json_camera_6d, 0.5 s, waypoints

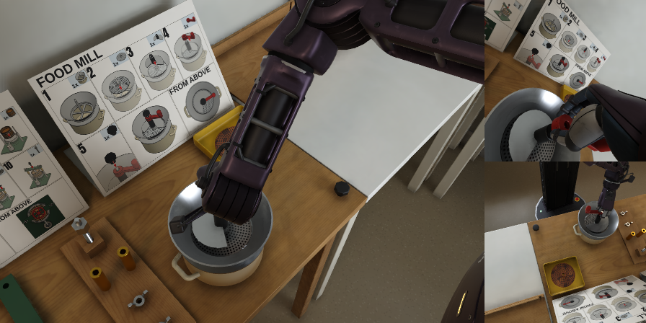R -48 70 709, 5 57 82, -33 -77 55, 18, tips 15 23 104, 20 51 105, 4 56 105, -8 36 47, -18 35 43. Base. Camera 804, 0 -61 -79
{"arm": {"position": [-0.048, 0.070, 0.709], "rotation": [-0.944, 0.296, -0.146, -0.326, -0.770, 0.549], "gripper": 0.018, "thumb": [0.015, 0.023, 0.104], "index": [0.020, 0.051, 0.105], "middle": [0.004, 0.056, 0.105], "ring": [-0.008, 0.036, 0.047], "little": [-0.018, 0.035, 0.043]}, "base": [0.000, 0.000, 0.000]}

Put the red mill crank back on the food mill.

{"arm": {"position": [-0.048, 0.072, 0.712], "rotation": [-0.944, 0.297, -0.147, -0.327, -0.770, 0.548], "gripper": 0.003, "thumb": [0.013, 0.050, 0.093], "index": [0.018, 0.041, 0.101], "middle": [0.004, 0.041, 0.098], "ring": [-0.008, 0.035, 0.048], "little": [-0.018, 0.034, 0.044]}, "base": [0.000, 0.000, 0.000]}
